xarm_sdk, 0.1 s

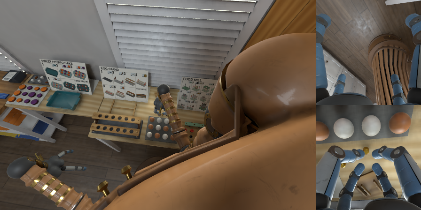R 464 -333 75, -1 1 -100, 100 -3 -1, 32, tips 0 -26 179, 25 0 178, 0 26 179, -26 0 179. L 434 417 131, 0 0 -100, 86 -50 0, 195, tips 0 110 179, 110 0 179, 0 -110 179, -110 0 179. Base. Camera 89 -37 991, 42 -28 -86, -56 -83 0
right.set_servo_cartesian([464.3, -333.1, 75.2, -179.6, -0.4, 88.5])
right.set_gripper_position(140)
right.move_thumb(0.0, -25.7, 178.6)
right.move_index(25.4, -0.2, 178.3)
right.move_middle(0.5, 26.1, 178.9)
right.move_ring(-26.2, -0.4, 178.6)
left.set_servo_cartesian([434.5, 417.2, 131.2, -180.0, 0.2, 59.8])
left.set_gripper_position(850)
left.move_thumb(0.0, 109.8, 178.8)
left.move_index(109.8, 0.0, 178.8)
left.move_middle(0.0, -109.8, 178.8)
left.move_ring(-109.8, 0.0, 178.8)
base.move(0.0, 0.0, 0.0)

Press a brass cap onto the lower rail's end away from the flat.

right.set_servo_cartesian([460.9, -339.8, 57.8, -179.8, -0.1, 88.7])
right.set_gripper_position(137)
right.move_thumb(0.0, -25.6, 178.8)
right.move_index(25.0, -0.2, 178.3)
right.move_middle(0.5, 25.3, 178.5)
right.move_ring(-25.8, -0.4, 178.2)
left.set_servo_cartesian([434.6, 417.3, 131.1, -180.0, 0.2, 59.8])
base.move(-0.1, 0.0, 0.0)
